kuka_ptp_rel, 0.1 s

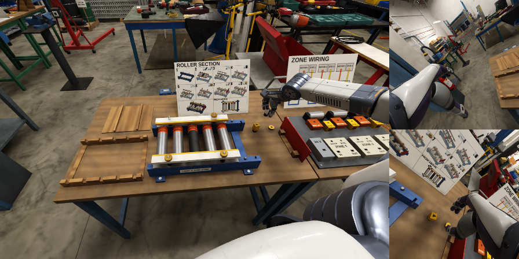R joints 99 87 -118 87 65 -41 36, 505 -624 152, -4 -8 -100, 92 -39 -1, 41, tips 15 19 124, 24 74 125, 6 75 126, -10 40 66, -21 39 59. L joints 113 98 -74 130 79 -69 35, 441 395 485, 42 0 -91, -91 0 -42, 96, tips 15 12 123, 21 -106 124, 4 -106 125, -13 -107 122, -28 -104 102. Torso joints 802. Base. Camera 121 -36 664, 61 -31 -72, -45 -89 0

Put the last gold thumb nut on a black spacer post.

R: PTP_REL {A1 -2.52, A2 -1.73, A3 -0.92, A4 -4.69, A5 5.06, A6 4.09, A7 -5.64}
